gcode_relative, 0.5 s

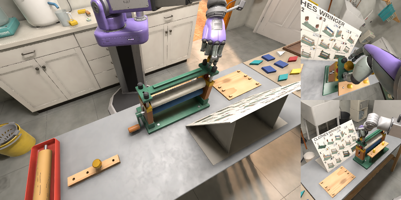R 521 473 270, -1 -1 -100, 99 -16 -1, 47, tips 15 17 122, 23 78 123, 6 79 123, -9 31 79, -18 32 70. Base. Camera 991 240 586, -65 -4 -76, 2 100 -7

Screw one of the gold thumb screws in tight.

G91 G1 X-0.1 Y0.0 Z-0.6 A0.0 B-0.1 C36.4 S46.5
